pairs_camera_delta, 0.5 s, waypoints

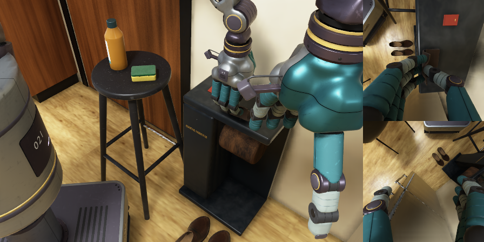R 203 75 556, 1 73 68, -9 -68 73, 202, tips 0 -119 232, 37 116 235, 0 116 235, -37 116 235. L 187 -61 1119, 6 68 73, 64 -59 49, 1, tips 0 14 232, 37 -2 233, 0 -15 237, -37 -7 233. Camera 781, -1 -73 -68

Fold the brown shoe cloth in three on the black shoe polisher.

R: position x=+0 y=+0 z=+0 thumb thumb_x=+0 thumb_y=+0 thumb_z=+0 index index_x=+0 index_y=+0 index_z=+0 middle middle_x=+0 middle_y=+0 middle_z=+0 ring ring_x=+0 ring_y=+0 ring_z=+0 | L: position x=+13 y=-9 z=+13 rotation rx=-9.3 ry=-5.0 rz=+5.2 grip=-1 thumb thumb_x=+0 thumb_y=-6 thumb_z=-2 index index_x=+0 index_y=+0 index_z=+0 middle middle_x=+0 middle_y=+9 middle_z=-3 ring ring_x=+0 ring_y=+0 ring_z=+0
